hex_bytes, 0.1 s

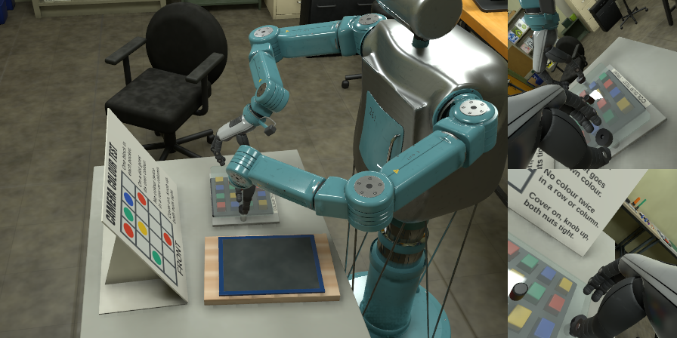R -46 954 1313, 0 100 -1, -100 1 7, 39, tips 15 16 126, 24 70 126, 6 71 125. L -9 954 1130, 0 100 0, 17 0 -99, 32, tips 15 -23 124, 24 -70 125, 7 -70 125. Base. Camera 1024, 1 60 80, 100 -2 0

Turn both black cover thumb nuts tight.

7F78097F580380B68AA778008008008008008008008008007FB8017F4800800800A7D800800800800800800800800800800800800
